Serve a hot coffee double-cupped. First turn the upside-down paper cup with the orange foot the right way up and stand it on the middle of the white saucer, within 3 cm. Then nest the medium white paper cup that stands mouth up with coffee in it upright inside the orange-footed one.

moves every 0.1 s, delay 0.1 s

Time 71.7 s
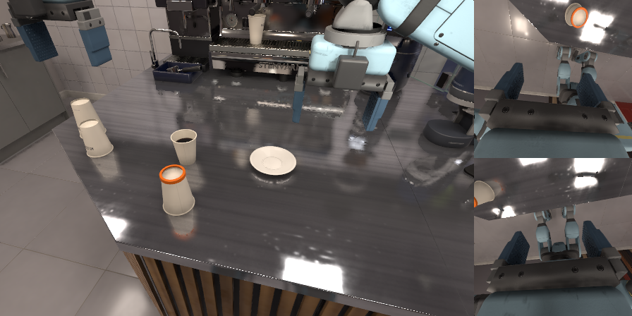C538 R537548335500600500597500477094e623541299 L435531354500600500597500477094e355529313

hold
L503506501
L507515503e500496499
L512525505e500491498
L516533507e502494501
L519539508e506504507
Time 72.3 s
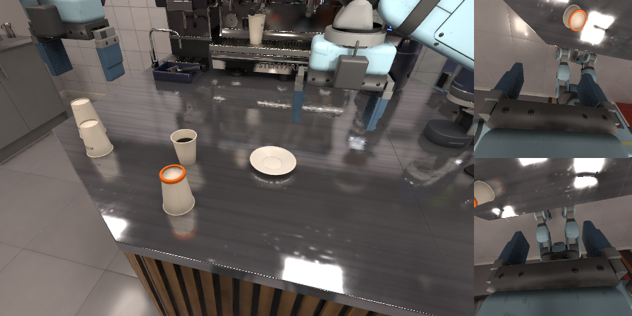C538 R537548335500600500597500477094e623541299 L439540355500600500597500477094e355527313

L520543509e508509510
L521545509
L521544508
L521544508
L521544509
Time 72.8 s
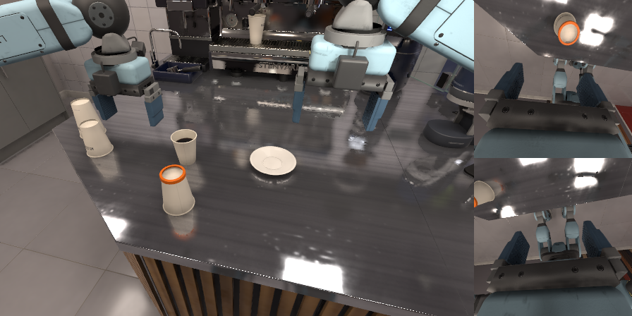C538 R537548335500600500597500477094e623541299 L450564360500600500597500477094e360532319

L521544509500501500500
L519545508
L515544506
L510542504
L505536502
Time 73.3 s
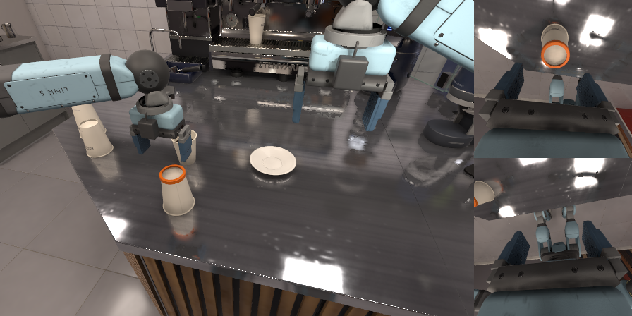C538 R537548335500600500597500477094e622541299 L460588364499600499597500476094e367542326

L502528501
L501516500
L500506500
hold
hold
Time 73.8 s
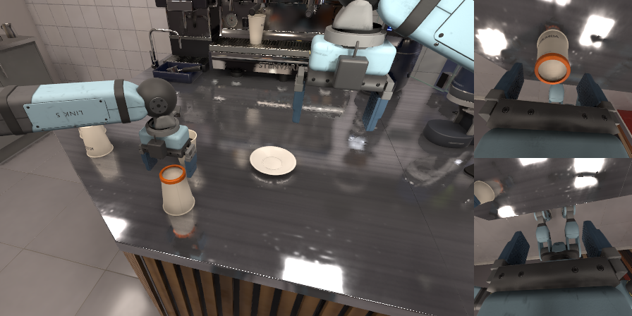C538 R537548335500600500597500477094e623541299 L461599365500600500597500476094e369547327

L500508500
L500517500500500500496
L499521500
L499521500
L500519500
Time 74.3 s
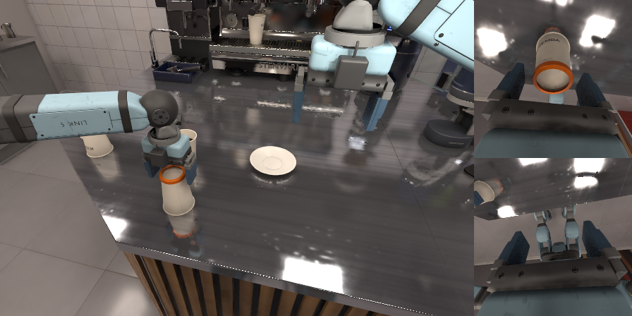C538 R537548335500600500597500477094e623541299 L461606365500600500597500476090e369549327

L500515500
L500509500
L500503500500500499503
hold
L500499500500500500468
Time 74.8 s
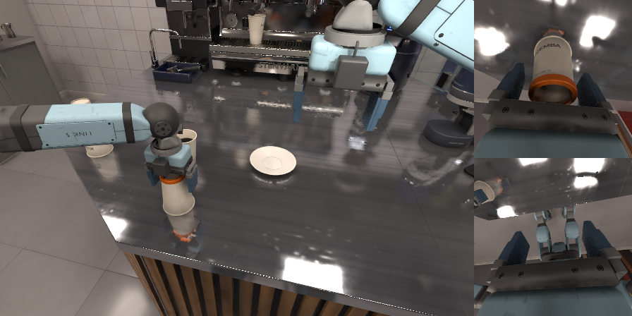C538 R537548335500600500597500477094e623541299 L461612365500600500597499476093e369552327

hold
hold
hold
hold
hold
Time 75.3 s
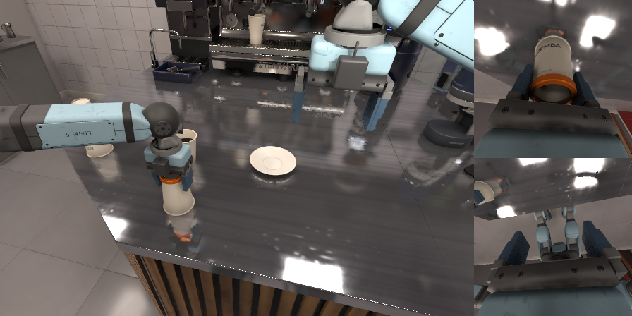C538 R537548335500600500597500477094e623541299 L461611365500600500597500476061e369552327

hold
hold
R499501505500500504500e503499498 L500489500501499497500
R498502511501499508500e505502497 L501475500501498494500
R497502517502498511500e505509498 L502462500500498491500
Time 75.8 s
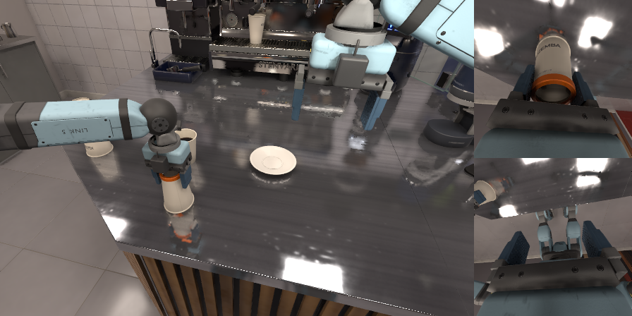C538 R537548337494600500597506477094e624541299 L461606364505600501597496477059e367551325

R496503521502498514500e505514497 L503455501500497488500
R495505524502498516500e504519497 L505455502501496485500
R495504526502498517500 L508457503501495482500
R495504526502498518500 L510466503500495482500
R495503526502498518500 L511475504500495482500
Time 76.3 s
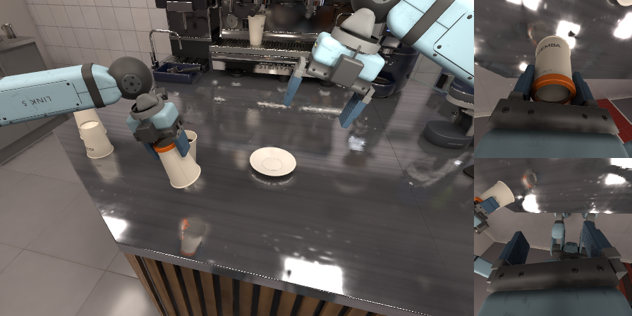C538 R534551349468595503593532482094e625549298 L464585366530595503594471484059e361547321

R495503526502498517500 L512482505501494482500
R495504525502498517500 L512485506501494482500
R495504525502498518500 L513486505501495481500
R496503525502498518500 L513487505501495481500
R495502525502498517500 L512487506501495482500
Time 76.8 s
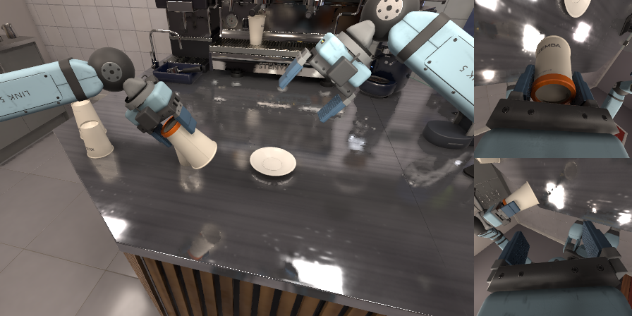C538 R532553363438578503577562487094e623561297 L471576368560579509580440492059e357550316

R495502525502498517500 L512486506501495482500
R495502525502498517500 L512486505501495482500
R496502525502498518500 L512485506501495482500
R496502526502498518500 L512485506501495482500
R496502525502498517500 L511486506501495482500e498508497
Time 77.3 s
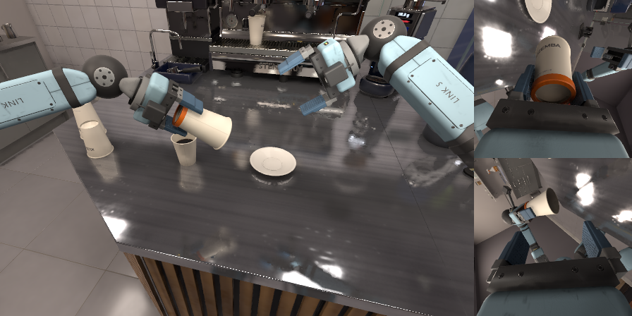C538 R529554377415553502553584492094e616572298 L478568371582555517556417498059e354554313

R495502523502498517500 L510486506501495481500e498508497
R495501522502498517500 L510485506501495481500
R493500517502499517500 L511484506501495482500
R491500511502499517500 L511485505501495482500
R488499505502498517500 L510486505501495483500
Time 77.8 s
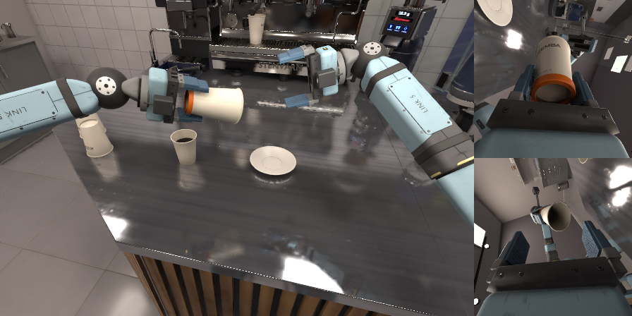C538 R526554388403523500523597497094e604580301 L484558375594523526524403500059e354559312

R487498500502498515500 L509487505501495484500
R488498497501499512500 L507490503500496487500
R491498497501499509500 L505493502500497491500
R496499498 L503495501501499495500
R499499499500500501500
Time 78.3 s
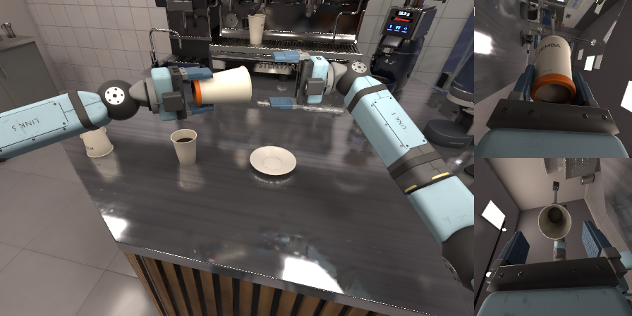C538 R520553388400500498500600500094e595588300 L488553377594501533501400500059e357566313

hold
hold
R489500497
R478500495
R470500493
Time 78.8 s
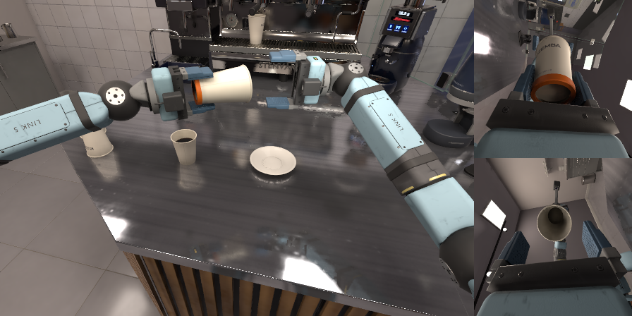C538 R517553387400500498500600500094e594589300 L488553377594500533500400500059e357568313

R469500493
R473500494
R479500495
R483500496
R486500496
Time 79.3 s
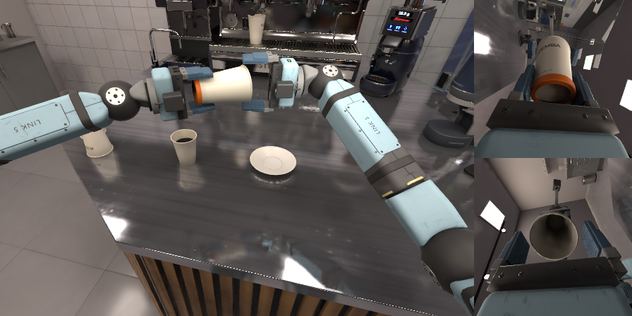C538 R503553384400500498500600500094e587591300 L488553377594500533500400500059e358568313

R492500498
hold
R500500500
R500500500500500500479
hold
hold
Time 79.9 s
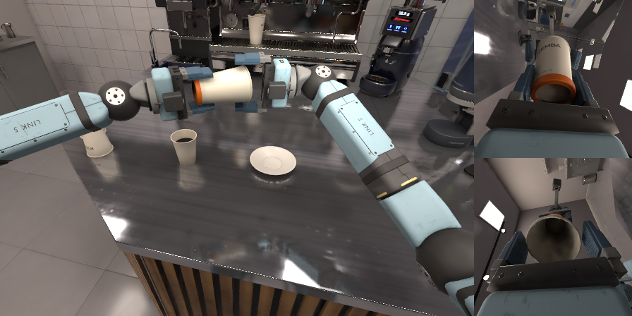C538 R500553383400500498500600500094e586591301 L488553377594500533500400500059e358568313

hold
hold
hold
L500500500500500500507
hold
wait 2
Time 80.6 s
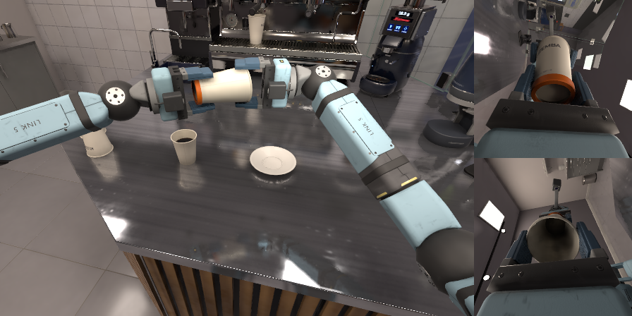C538 R500553383400500498500600500074e586591301 L488553377594500533500400500060e358568313

hold
hold
R511500504 L490500497500500500515
R521501508501500498500 L478500493500500500526
R523505510502500493500 L467501490500500501500
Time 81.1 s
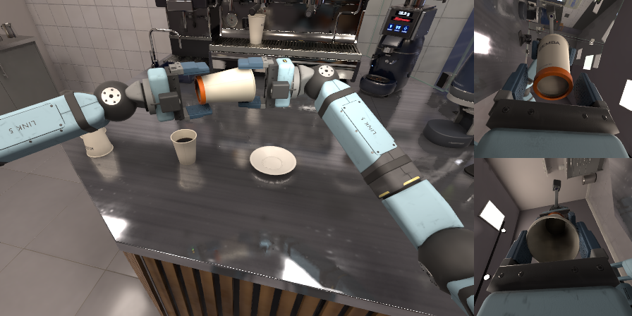C538 R503553384400501498501600500075e586591301 L484553376594500533500400500090e356568312

R519508509503501487500 L462503490501499504503
R515511509504501484500 L470508498503499510500
R511512509505501483500 L483512508504499515500
R510514509505502482500 L492514514504499517500e498478505
R510514509505502482500 L495514516504499517500e501481508
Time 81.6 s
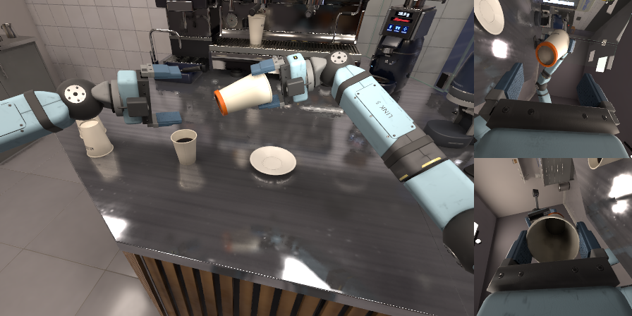C538 R512558389404527500527596507075e594582303 L470557375593515535517402496094e347565301

R509512508505501482500 L495513515504499517500
R509511507505501481500 L494514515504498518500
R510512508505502481500 L494514515504498518500
R511512509505502482500 L495513516504498517500
R511512508505501482500 L495513515505499517500
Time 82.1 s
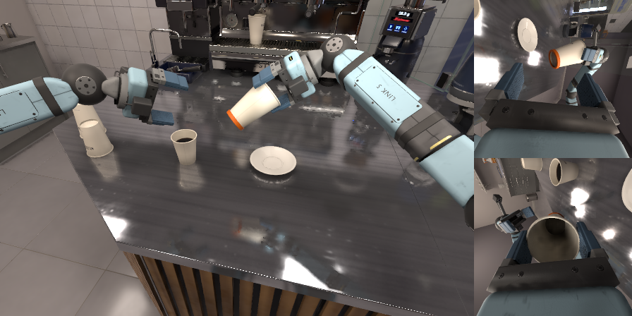C538 R517565394419558507558580514075e598571306 L467565384582541539548413489094e349558306

R510511508505501482500 L494514515505499517500
R510511508505501482500 L494513515504498517500
R510511508505502482500 L494512516504498518500
R511511509505502482500 L494512516504498518500
R512511509505501482500 L495513515504498517500
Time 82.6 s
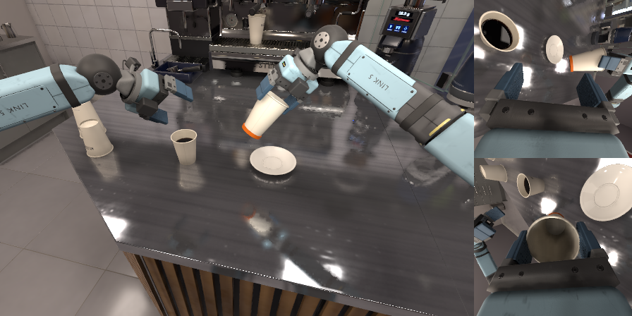C538 R523572398443581516582554519075e599561308 L464572393564562546574435484094e353555312

R511511508504501482500 L494513515504499517500
R510513508504502482500 L494512515505499517500e511492512
R509521510505502482500 L494513516505498517500e513493513
R508529511505501483500 L495515516504498517500
R505538512505501484500 L495521518504498517500
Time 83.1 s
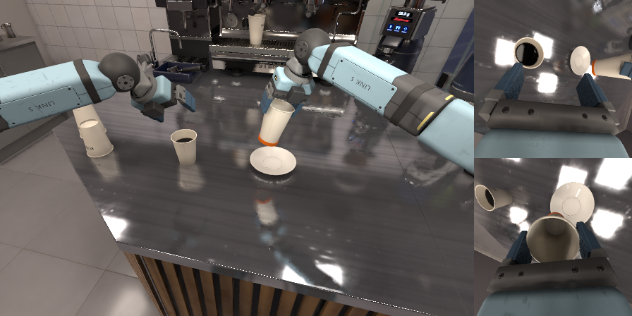C538 R529581404474593525596521520075e596554310 L461579401540575553591464482094e360553319

R502542511504501486500 L497526520504499517500
R501536509503501490500 L498531521504499516500
R500526506502501493500 L500533520504498515500
R500513503 L501529516503499512500
L501521512502499508500
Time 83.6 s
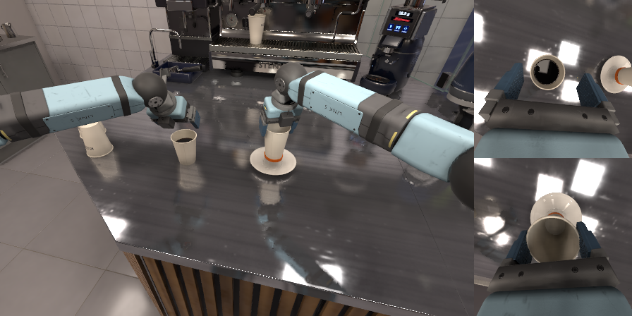C538 R530599408494595530598500519075e589557311 L460595412515579559598494483094e369555326

L500511506501499504500
hold
R500500500
hold
R500501500
R500507500
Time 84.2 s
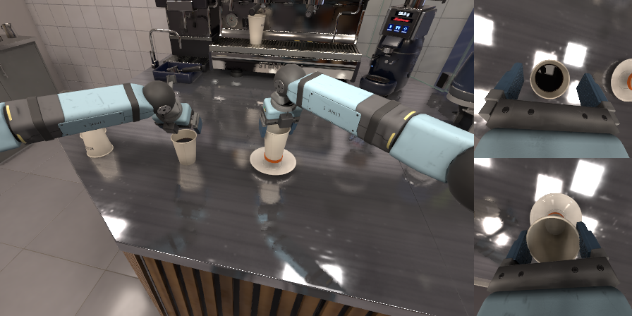C538 R530599409494595531598500519075e588557311 L460599414510579560599500484094e373557329

R500514501
R500515501
R501512501
hold
hold
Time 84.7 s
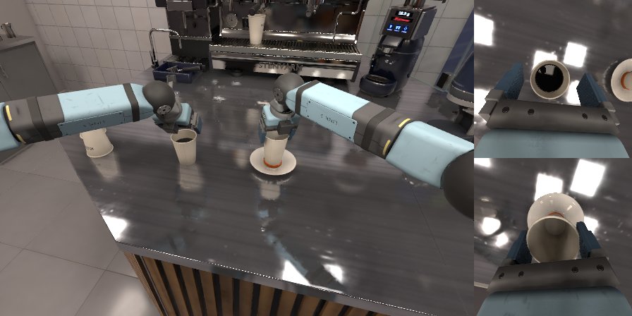C538 R530605409494595531598500519075e587560311 L460599414510579560599499484094e373557329

R500500500
hold
R500501500500500500519
hold
hold
hold
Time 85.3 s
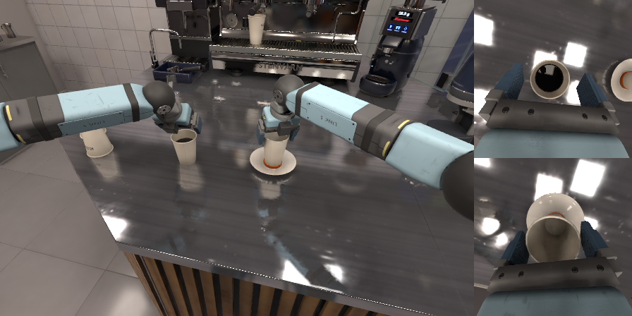C538 R530606409494595531598500519094e587560311 L460599414510579560599499484094e373557329

hold
hold
R500489497 L500507502
R501478493 L500514503
R504468489e517489498 L501516503
R508464484e523489496 L501513502
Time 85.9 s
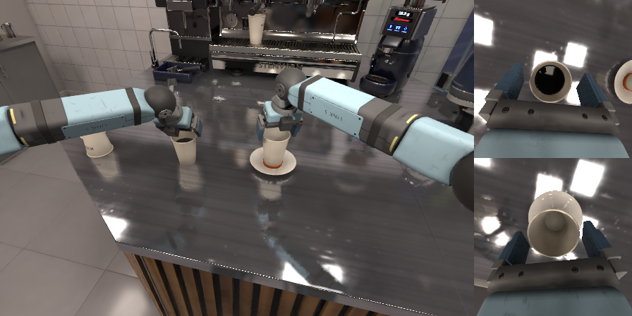C538 R531597406494595531598500519094e592557310 L460604415510579560599500484094e374559329

R517469475e535492492 L501507501
R526478467 L500502500501500500470
R531485463
R533489463
R533491462
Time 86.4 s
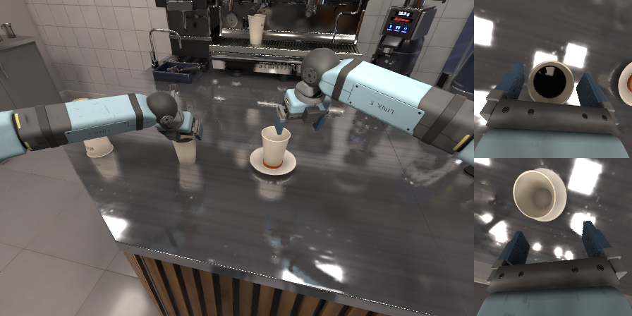C538 R542586391494595531598500519094e610555305 L460606416510579561599500483081e374560329

R534491462
R534491462
R533492462
R531492464
R528492468
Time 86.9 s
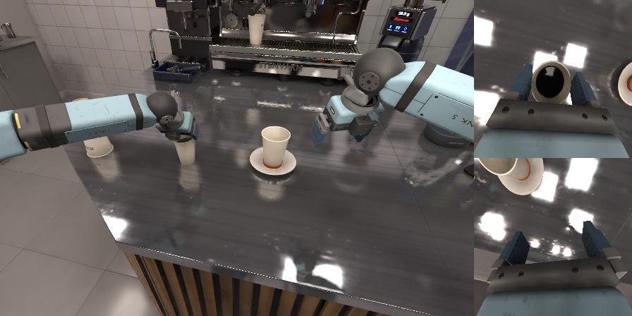C538 R560581370494595531598500519094e634554291 L460605416511578561599500483065e374559329

R523494475
R517496482
R509498490
hold
hold
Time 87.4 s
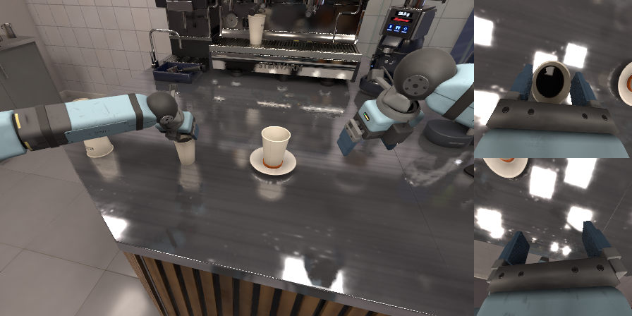C538 R570578360494595531598500519094e646553280 L460605416510578561599500483065e374560329

hold
hold
L500494501
L500486501
L500477500
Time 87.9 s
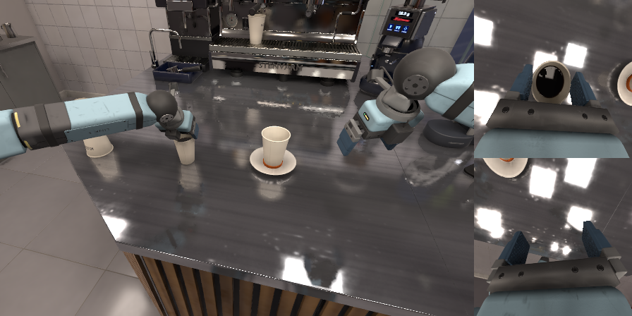C538 R570578360494595531598500519094e646553280 L460604416510579561599500484065e374559329

L500470499
L501463499
L503458500
L508456500
L515457499500501500500
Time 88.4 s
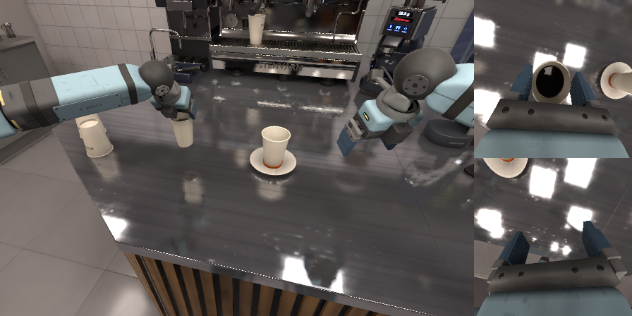C538 R570578360494595531598500519094e646553280 L461583416511579561599500483065e374551330

L526462498500502500500
L535470497
L543481497500502500500
L547489497500502500500
L548496496500502500500
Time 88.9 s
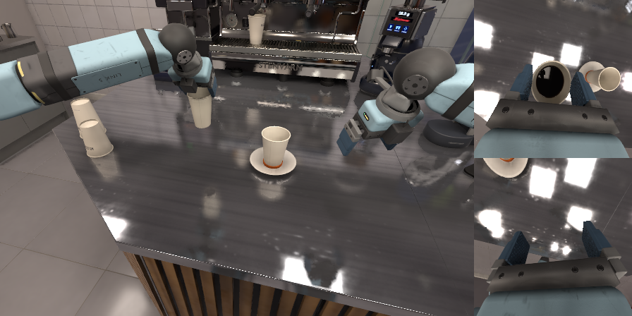C538 R570578360494595531598500519094e646553280 L479569414513579560598500480065e385546336

L548499496501502500500
L548499496501502500500
L548499496500503500500
L548499496500503500500
L547499496500502500500
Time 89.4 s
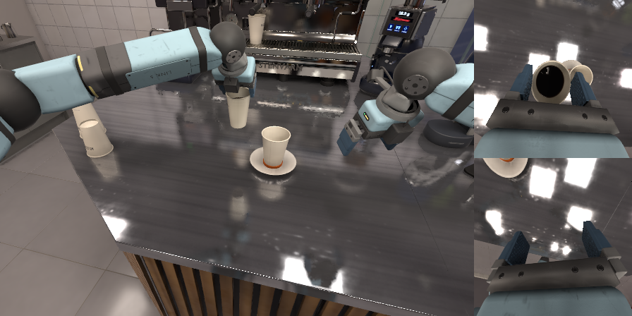C538 R570578360494595531598500519094e646553280 L505569413515579560597500476065e405545344

L545499496500502500500
L542500496500502500500
L535501497501502500500
L528503498
L516507498
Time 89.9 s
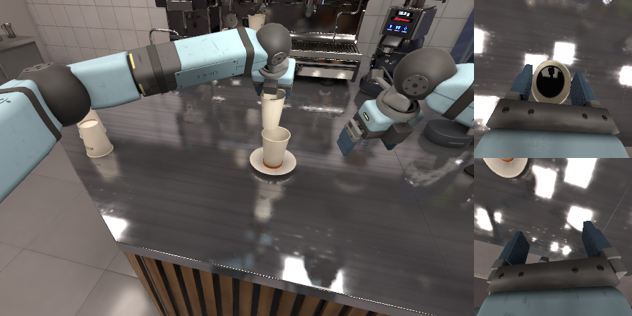C538 R570578360494595531598500519094e646553280 L529569411517578560596500473065e428544347

L507510498
L501507500
hold
hold
L500499499
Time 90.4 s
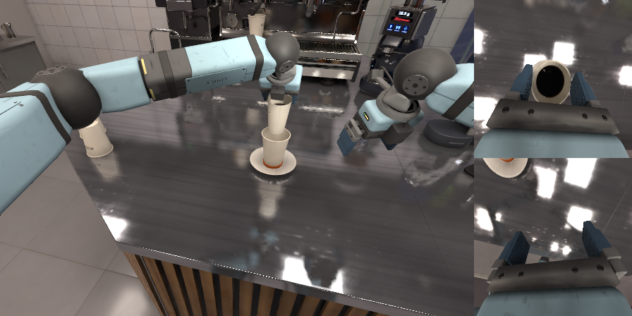C538 R570578360494595531598500519094e646553280 L531572411517578560596500473065e430545347

L500500499
L500507500
L500515500
L500523499
L500528499500501500500
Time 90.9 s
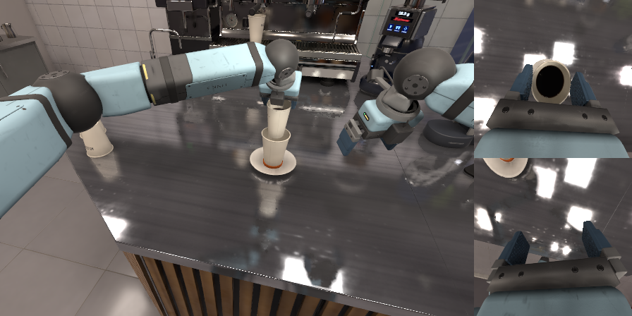C538 R570578360494595531598500519094e646553280 L531577410517578560596500473065e430547347

L500531499
L500530499
L500525499
L500519499
L500514499
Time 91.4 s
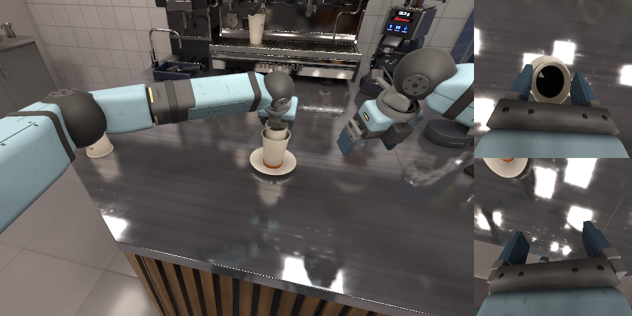C538 R570578360494595531598500519094e646553280 L531593410517578560596500472065e430554346

L500511499
L500506499
hold
hold
L500499500
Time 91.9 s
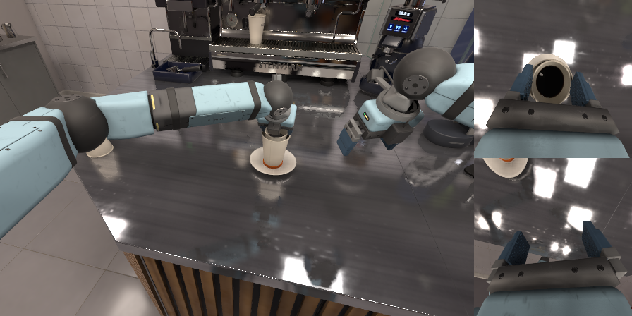C538 R570578360494595531598500519094e646553280 L531597410517578560596500472065e430557346

L500499500500500500503
hold
L500500500500500500507
L500500500
hold
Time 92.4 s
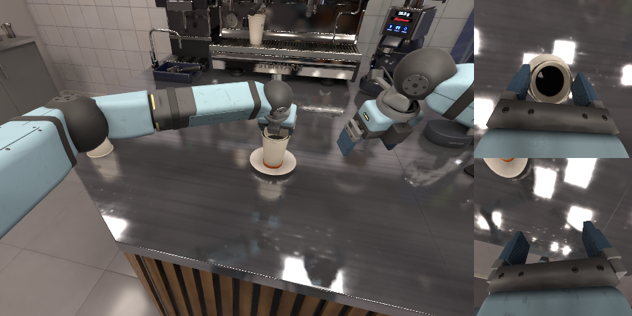C538 R570578360494595531598500519094e646553280 L531597410517578560596500472072e430556346

hold
L500500500500500500514
hold
hold
hold
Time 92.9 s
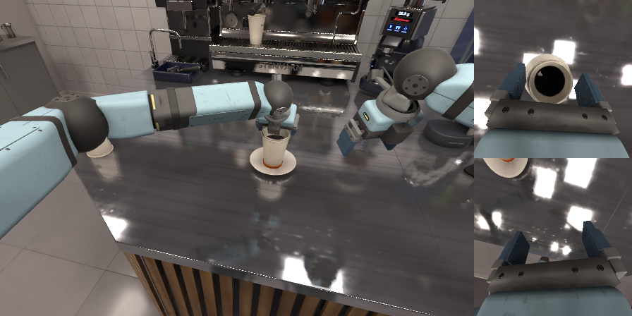C538 R570578360494595531598500519094e646553280 L531597410517578560596500472086e430556346

L500495499500500500503
L499486497
L497477492500500500504
L495470484
L493470475
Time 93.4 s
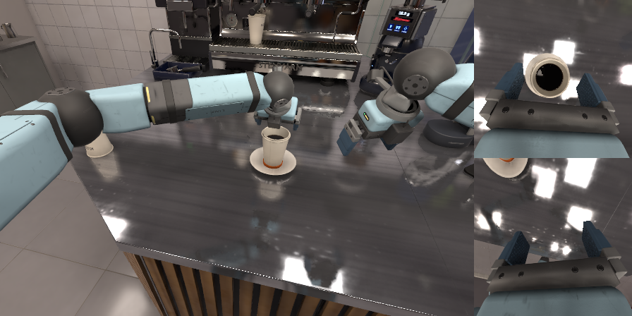C538 R570578360494595531598500519094e646553280 L530589407517578560596500472093e428554346

L490474466
L489480462
L489482464
L491486469
L493490476
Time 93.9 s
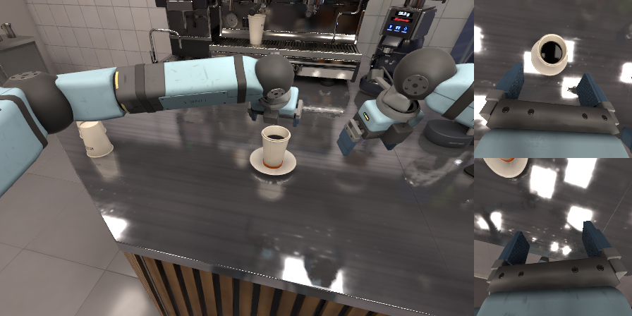C538 R570578360494595531598500519094e646553280 L525577389518578560596500472093e419547346

L496494485
hold
L500500499
hold
hold
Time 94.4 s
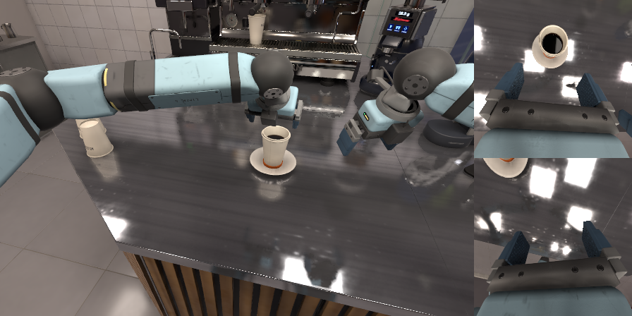C538 R570578360494595531598500519094e646553280 L523574383517578560596500472093e416545346

hold
hold
hold
hold
hold
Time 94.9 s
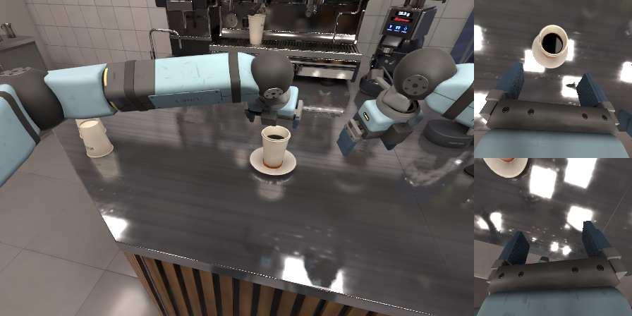C538 R570578360494595531598500519094e646553280 L523574383517578560596500472093e416545346

done
